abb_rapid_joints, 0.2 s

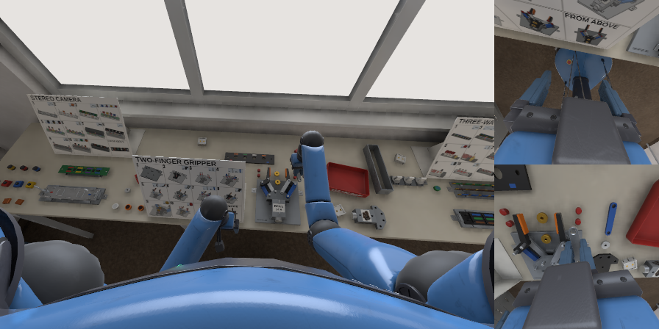R joints 0 16 84 0 -100 -7, 536 -215 99, 0 -1 -100, 12 -99 1, 15. L joints -30 -19 124 0 -106 28, 283 97 112, 0 0 -100, -4 -100 0, 94. Torso joints 776. Base. Camera 98 1 886, 51 1 -86, 2 -100 0
T_ROB_R: MoveAbsJ [-0.3,16.1,84.2,-0.4,-100.3,-6.8], vmax, fine, tool0;
T_ROB_R: g_MoveTo 15.3;
T_ROB_L: MoveAbsJ [-30.1,-18.8,124.5,0.2,-105.6,27.6], vmax, fine, tool0;
T_ROB_L: g_MoveTo 93.8;
Set_torso [776.0];
Set_base [0.0,0.0,0.0];

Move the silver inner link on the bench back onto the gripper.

T_ROB_R: MoveAbsJ [-6.1,13.8,87.6,0.1,-101.4,-9.4], vmax, fine, tool0;
T_ROB_R: g_MoveTo 9.1;
Set_base [0.1,-0.1,0.0];
